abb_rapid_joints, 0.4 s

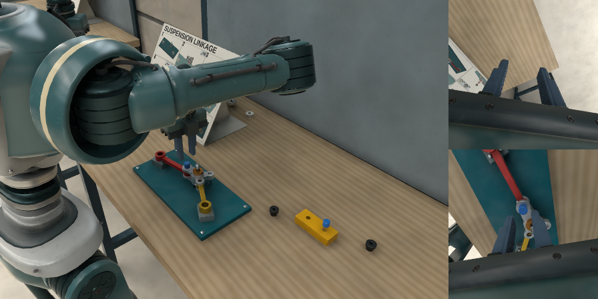R joints 91 29 -113 118 -101 70 17, 346 -85 108, 0 0 -100, 96 -29 0, 25. L joints 83 79 -70 129 97 -101 86, 329 314 278, 0 0 -100, -57 82 0, 46. Torso joints 504. Base. Camera -222 -638 687, 65 49 -59, 60 -80 -1
T_ROB_R: MoveAbsJ [90.5,29.4,-113.2,118.2,-100.9,69.7,17.5], vmax, fine, tool0;
T_ROB_R: g_MoveTo 25.4;
T_ROB_L: MoveAbsJ [83.1,78.8,-70.1,129.4,97.3,-101.0,85.5], vmax, fine, tool0;
T_ROB_L: g_MoveTo 45.9;
Set_torso [504.2];
Set_base [0.0,0.0,0.0];

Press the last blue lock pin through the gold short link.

T_ROB_R: MoveAbsJ [92.5,37.8,-113.6,124.4,-101.3,70.7,18.8], vmax, fine, tool0;
Set_base [-0.3,-0.2,0.0];
